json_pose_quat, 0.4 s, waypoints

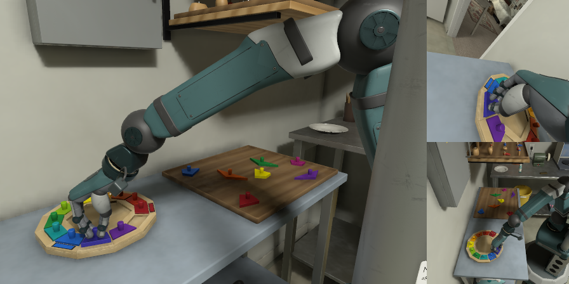R 298 485 45, 5 -1 -100, 40 92 1, 5, tips 16 36 125, 24 54 125, 7 57 126. Base. Camera -216 356 367, 94 -20 -28, -20 -98 1
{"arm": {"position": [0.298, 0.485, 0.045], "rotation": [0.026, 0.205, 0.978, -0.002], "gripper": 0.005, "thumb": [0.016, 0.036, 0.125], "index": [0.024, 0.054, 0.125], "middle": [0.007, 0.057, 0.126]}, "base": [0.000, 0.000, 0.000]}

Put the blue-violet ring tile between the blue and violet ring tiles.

{"arm": {"position": [0.308, 0.485, 0.043], "rotation": [0.026, 0.213, 0.977, -0.002], "gripper": 0.000, "thumb": [0.015, 0.042, 0.123], "index": [0.024, 0.053, 0.126], "middle": [0.006, 0.054, 0.125]}}
